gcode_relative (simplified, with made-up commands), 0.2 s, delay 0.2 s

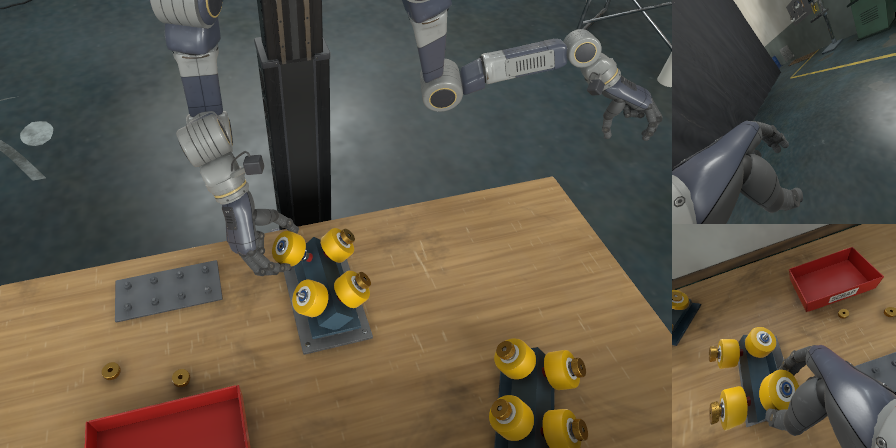R 423 -126 122, 0 70 -71, 74 -48 -47, 52, tips 16 13 124, 24 79 125, 6 80 125, -10 43 56, -22 42 51. L 266 698 80, 19 16 -97, -49 -84 -23, 62, tips 15 -8 124, 24 -85 125, 6 -85 125, -10 -40 67, -21 -39 59. Base. Camera 1009 -188 870, -63 16 -76, 26 97 0

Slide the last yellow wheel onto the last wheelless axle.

T1 G91 G1 X1.2 Y2.0 Z-0.7 A0.0 B0.0 C0.0 S37.1
T2 G91 G1 X0.0 Y0.0 Z0.0 A0.0 B0.0 C0.0 S62.0
